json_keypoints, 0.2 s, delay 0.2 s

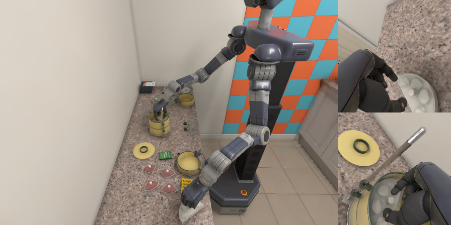R 586 52 131, 0 0 -100, 91 42 0, 14, tips 15 26 124, 15 68 126, 7 43 75, -10 40 66, -21 39 60. L 417 601 101, 0 0 -100, -86 -51 0, 19, tips 15 -23 124, 15 -71 125, 6 -43 74, -10 -40 66, -21 -39 60. Base. Camera 474 1012 872, 4 -81 -58, -100 -3 -3
{"right": {"points": [586.6, 52.1, 251.4, 570.9, 45.3, 131.4, 601.8, 59.4, 131.3], "thumb": [15.0, 26.4, 124.5], "index": [15.4, 67.8, 125.5], "middle": [6.5, 43.1, 74.6], "ring": [-9.9, 40.4, 66.0], "little": [-21.5, 39.3, 59.7]}, "left": {"points": [416.8, 601.4, 221.0, 399.8, 591.2, 101.0, 433.4, 611.0, 100.9], "thumb": [14.9, -22.9, 124.3], "index": [15.0, -70.7, 125.1], "middle": [6.3, -43.0, 74.5], "ring": [-9.8, -40.4, 66.0], "little": [-21.3, -39.0, 59.6]}, "base": [0.0, 0.0, 0.000]}

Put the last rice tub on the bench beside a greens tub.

{"right": {"points": [586.7, 53.1, 250.6, 575.1, 48.2, 130.6, 597.8, 58.6, 130.6], "thumb": [15.0, 32.7, 124.3], "index": [15.5, 61.1, 125.2], "middle": [6.5, 43.1, 73.6], "ring": [-9.9, 39.4, 66.0], "little": [-21.4, 39.3, 59.7]}, "left": {"points": [416.7, 601.3, 221.1, 399.7, 591.0, 101.1, 433.4, 610.9, 101.0], "thumb": [14.3, -22.6, 124.2], "index": [14.7, -70.6, 125.1], "middle": [6.2, -43.2, 74.7], "ring": [-9.9, -40.4, 66.1], "little": [-21.1, -39.2, 59.7]}, "base": [0.1, 0.1, 0.000]}
